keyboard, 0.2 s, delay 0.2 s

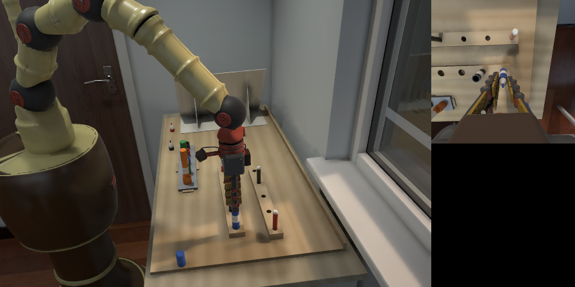R 12 605 721, 0 100 0, 11 0 -99, 20. Base. Camera 732, -3 49 87, 100 7 0

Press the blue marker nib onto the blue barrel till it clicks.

> f3 x10
